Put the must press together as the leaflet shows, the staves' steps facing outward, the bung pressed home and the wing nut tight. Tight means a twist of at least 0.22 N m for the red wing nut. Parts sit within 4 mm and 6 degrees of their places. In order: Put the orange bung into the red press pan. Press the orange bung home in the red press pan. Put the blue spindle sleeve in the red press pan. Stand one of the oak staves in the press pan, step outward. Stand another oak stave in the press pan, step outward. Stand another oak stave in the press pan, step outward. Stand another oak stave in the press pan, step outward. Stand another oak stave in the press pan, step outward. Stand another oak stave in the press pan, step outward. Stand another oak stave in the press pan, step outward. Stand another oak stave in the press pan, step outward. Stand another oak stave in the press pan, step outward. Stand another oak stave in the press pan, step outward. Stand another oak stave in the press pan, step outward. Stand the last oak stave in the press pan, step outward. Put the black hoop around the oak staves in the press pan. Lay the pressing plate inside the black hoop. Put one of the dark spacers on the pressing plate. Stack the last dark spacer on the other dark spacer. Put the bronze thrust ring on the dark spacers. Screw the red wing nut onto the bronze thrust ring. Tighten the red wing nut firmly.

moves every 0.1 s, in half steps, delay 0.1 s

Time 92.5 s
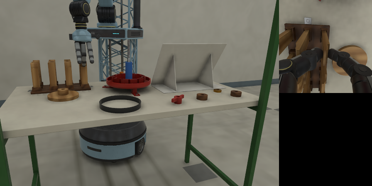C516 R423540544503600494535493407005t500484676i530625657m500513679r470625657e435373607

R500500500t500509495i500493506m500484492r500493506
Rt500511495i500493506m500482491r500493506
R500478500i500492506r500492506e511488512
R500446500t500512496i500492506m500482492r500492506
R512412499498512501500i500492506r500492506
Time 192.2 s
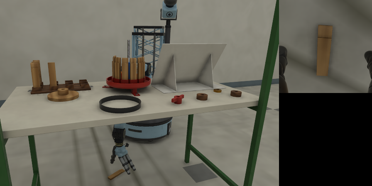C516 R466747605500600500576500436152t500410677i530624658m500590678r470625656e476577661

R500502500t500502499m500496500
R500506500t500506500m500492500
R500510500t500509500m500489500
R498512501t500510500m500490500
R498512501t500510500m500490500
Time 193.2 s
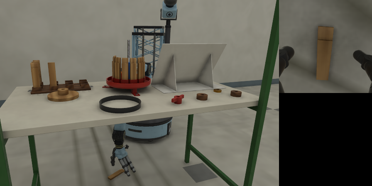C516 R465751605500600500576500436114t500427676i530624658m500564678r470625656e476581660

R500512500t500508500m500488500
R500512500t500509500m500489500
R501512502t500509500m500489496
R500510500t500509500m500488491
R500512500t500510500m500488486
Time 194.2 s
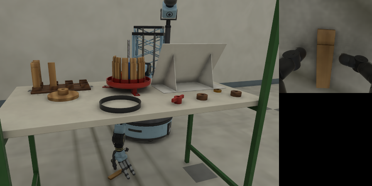C516 R465758605500600500576500435059t500452674i530624658m500534662r470625656e475587660

R500518500t500511485
R500520500t500506496i500500499m500497499r500498501
R500522500t500497502i500501499m500501500r500500501
R500522500t500498499m500501500
R502518499t500501498m500501500
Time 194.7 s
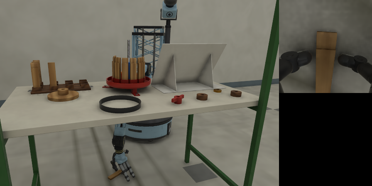C516 R465762605500600500576501435046t500463662i530622660m500532660r470624657e475592660

R500518500t500500501i500501499m500495499r500498502
Rt500504503i500497502m500491498r500494505
Rt500506502i500493506m500488497r500493506
Rt500507499i500491507m500490497r500492506
Rt500508496i500491507m500493498r500492506
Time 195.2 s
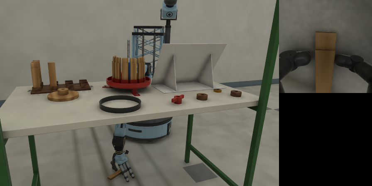C516 R465763605499600500576501434038t500463660i530619662m500524658r470620661e476593660

R503512501t500508496i500491507m500495499r500492506
Rt500507497m500494499r500492506
Rt500506499i500491506
Rt500506499i500492506m500493499r500492505
Rm500492498r500492505
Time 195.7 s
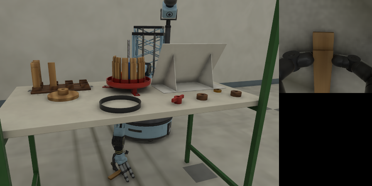C516 R465763604502600498576498435029t500468657i530616665m500521657r470615664e473593661

Rr500492505
Rt500507498r500492505
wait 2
R499508506
R499502506
R499492506i500493505m500492497r500492505
R499482506
R500472507t500506498m500491496r500492505
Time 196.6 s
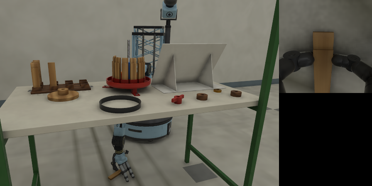C516 R465762605501600498576498435029t500469658i530613667m500521658r470611667e474592661

R502464511r500492504
R504458519r500493504
R507454532r500493504e512440499
R510450539
R511448541r500495503
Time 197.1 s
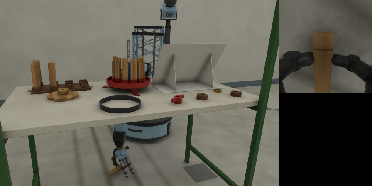C516 R466754609500600500576500435029t500469658i530608670m500521658r470600673e476581660

R509448542
R509448542
R509450542
R509450542
R510452539
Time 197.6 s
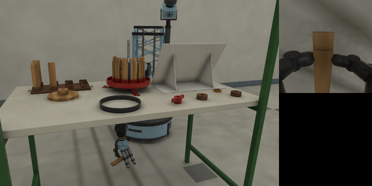C516 R468741619500600499576500435029t500469658i530608670m500521658r470595676e477564662

R509456535
R505470525
R502486513
hold
Rt500505499m500490495
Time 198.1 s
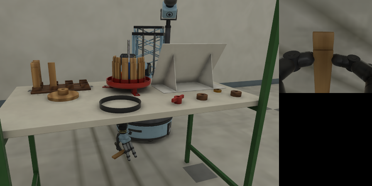C516 R470732627500600499576500435029t500469658i530608670m500521658r470595676e477554665

hold
R501496504t500506499
R505482525t500507498m500489495
R510464551t500509497m500488494
R514450570
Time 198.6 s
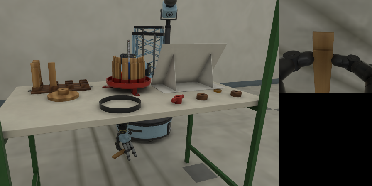C516 R471731629500600500576500435029t500468659i530608670m500520658r470595676e477552665

R515444582
R516438584
R516434581
R515426575
R512418567
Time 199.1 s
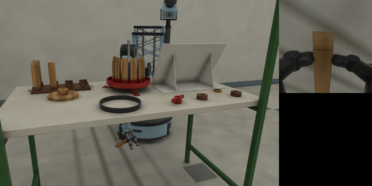C516 R474717648500600499576500435028t500468659i530608670m500520658r470595676e479535672

R511408555
R510400547
R508392533
R504388524
R503386512
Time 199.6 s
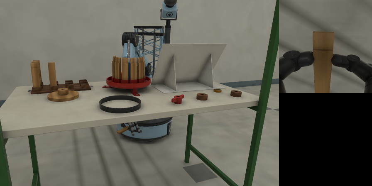C516 R477693662500600499576500435028t500468659i530608670m500520658r470595676e481511687

R500384507e522412586
R499384503e525416590
R499384503e524422592
R499384503e524428595
R501384502
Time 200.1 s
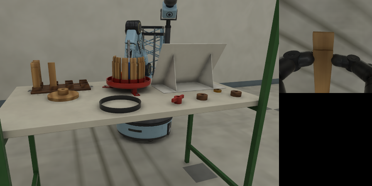C516 R477664664500600499576500435028t500468659i530608670m500520658r470595676e487489709

R502384503
R501384502
R501384502
R501384502
R499382503
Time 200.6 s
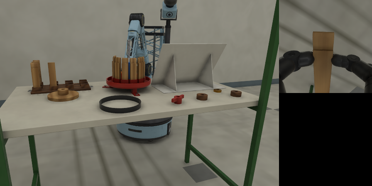C516 R477635666500600499576500435028t500468659i530608670m500520658r470595676e494474734

R499386503
R500404500
R500428500
R500462500
R499484498
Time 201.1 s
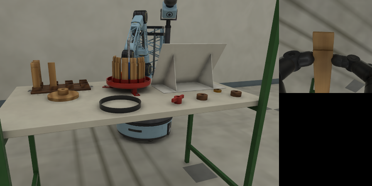C516 R478610667500600499576500435028t500468659i530608670m500520658r470595676e500467753

hold
hold
hold
R500498500
R500490500e503492501
R500480500t500508498m500487494e502482499
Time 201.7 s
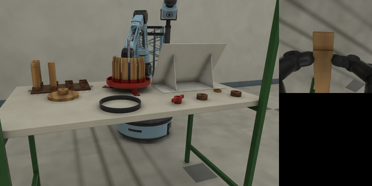C516 R478608667500600500576500435028t500468659i530608670m500520658r470595676e501467754

R500470500e500470500
R500462500e500462500
R500452500e501456502
R500444500e502452506
R500446500e502452506
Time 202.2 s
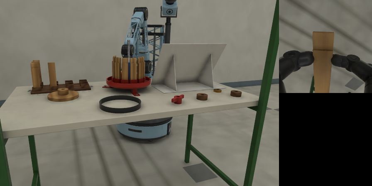C516 R478600667500600500576500435028t500468659i530608670m500520658r470595676e501459754

R500452500e501454502
R500456500e499456498
R500456500e500456500
R500456500e500456500
R500456500e500456500
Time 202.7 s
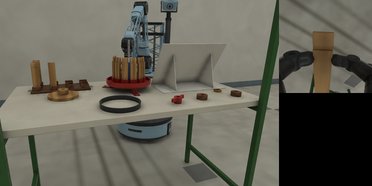C516 R478588667500600500576500435028t500468659i530608670m500520658r470595676e501448755

R500456500e499456498
R500454500e500456500
R500456500e500456500
R500454500e501456502
R500458500e500456500
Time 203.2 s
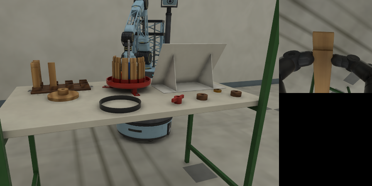C516 R478577667500600500576500435028t500468659i530608670m500520658r470595676e501437755

R500454500e500456500
R500458500e499456498
R500456500e500456500
R500458500e500456500
R500456500e500456500
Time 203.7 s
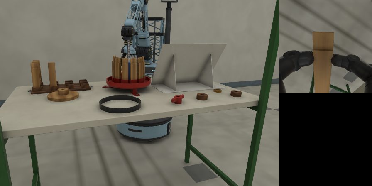C516 R478566667500600500576500435028t500468659i530608670m500520658r470595676e501426755

R498456501e500456500
R498458501e500456500
R500456500e500456500
R500456500e500456500
R500458500e499456498
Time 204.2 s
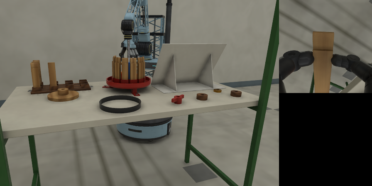C516 R478555667500600500576500435028t500468659i530608670m500520658r470595676e501415755

R500466500e498456494
R500474500e497466492
R500486500e499480496
hold
hold
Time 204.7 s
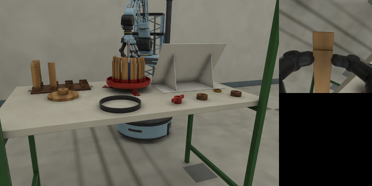C516 R478547667500600500576500435028t500468659i530608670m500520658r470595676e501406754

hold
hold
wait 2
R500494500
R500486500e501486502
R500474500e500474500
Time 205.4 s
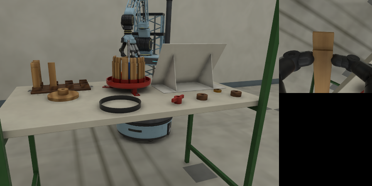C516 R478547667500600500576500435028t500468659i530608670m500520658r470595676e501406754

R500464500e499462498
R500456500e500458500
R500448500e502454506
R500446500e503454508
R501450502e501456504
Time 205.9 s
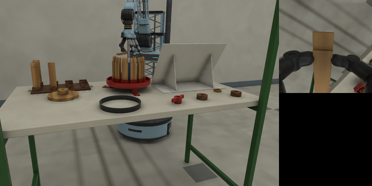C516 R478536667500600500576500435028t500468659i530608670m500520658r470595676e501397754

R500452500e501454502
R498454501e500454500
R498452501e500454500
R500456500e499454498
R500454500e499454498
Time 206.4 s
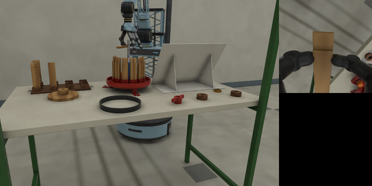C516 R478524667500600500576500435028t500468659i530608670m500520658r470595676e501385755

R500454500e500454500
R500454500e500454500
R500454500e500454500
R500454500e500454500
R500452500e501454502
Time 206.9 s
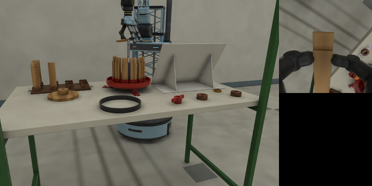C516 R478513667500600500576500435028t500468659i530608670m500520658r470595676e501374755

R500456500e500456500
R500456500e500456500
R498456501e500456500
R500456500e500456500
R500456500e500456500
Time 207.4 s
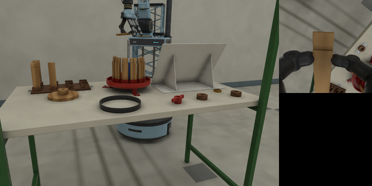C516 R478501667500600500576500435028t500468659i530608670m500520658r470595676e501363755

R500456500e500456500
R500454500e500456500
R500456500e500456500
R500458500e499456498
R498464501e498456494
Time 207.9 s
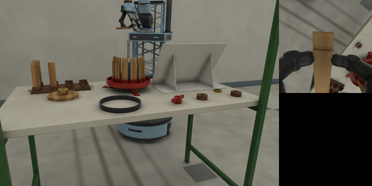C516 R478490667500600500576500435028t500468659i530608670m500520658r470595676e501352755

R500474500e497464492
R500486500e498478494
hold
hold
hold
hold
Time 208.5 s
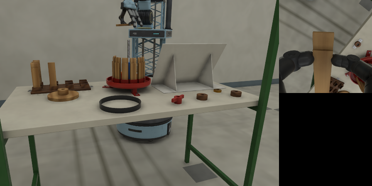C516 R478486667500600500576500435028t500468659i530608670m500520658r470595676e501344754

hold
R500498500 B505500503
B515500509
B528500517
B541501525
R501500497 B552502532
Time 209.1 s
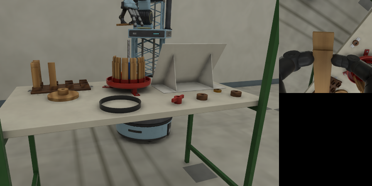C516 R479486661500600500577500436028t500468659i530608670m500520658r470595676e500344748

B560502537
R502500499 B566502539
R500500500500498500500 B569503541
B570503543
B567503540
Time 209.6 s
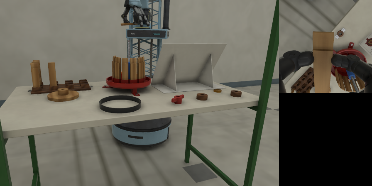C516 R489486629500600500585500447028t500468659i530608670m500520658r470595676e498344718

B562502536
B553502531
B543501525
B531501518
R498496504 B518500510
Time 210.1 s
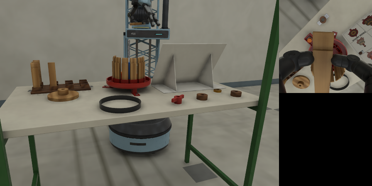C516 R502486598500600500591500458028t500468659i530608670m500520658r470595676e501344689

B510500499
B517500484
B532499469
R497504492 B545499457
R496504493 B547498454
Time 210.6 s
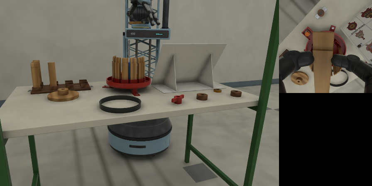C516 R499485589500600499590500456028t500468659i530608670m500520658r470595676e499344679

R497498502500502500500 B540499460
R499498503 B525499474
R502498503500500500500
R505498504
hold
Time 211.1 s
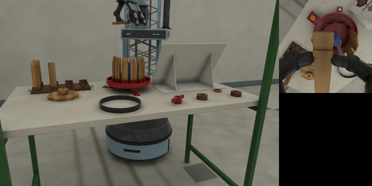C516 R481486573500600500584500446028t500468659i530608670m500520658r470595676e492344663

hold
hold
hold
R489510488507514496500 B500500500
R480524475515530490500
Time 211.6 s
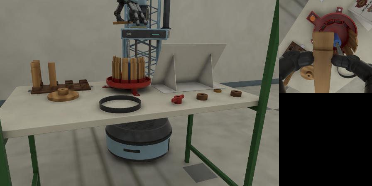C516 R482486573500600500584500446028t500468659i530608670m500520658r470595676e492344662

R472534463520540484500
R471536461518542480500
R471534464517544479500
R468536464517544479500
R470536463516544477500
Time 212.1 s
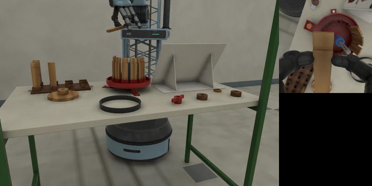C516 R476493566515598512563500423028t500468659i530608670m500520658r470595676e485351643

R471536464512544475500
R469534465509544474500
R468536466508544473500
R469536468506544474500
R469536468504544473500
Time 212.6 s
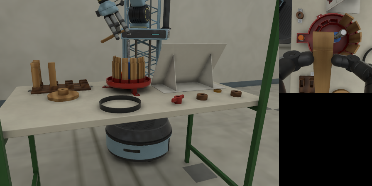C516 R469502557540591513530500405028t500468659i530608670m500520658r470595676e471362627

R470536467501544473500
R470536467500544471500
R470536467498544472500
R471536469495546472500
R473538470494546473500
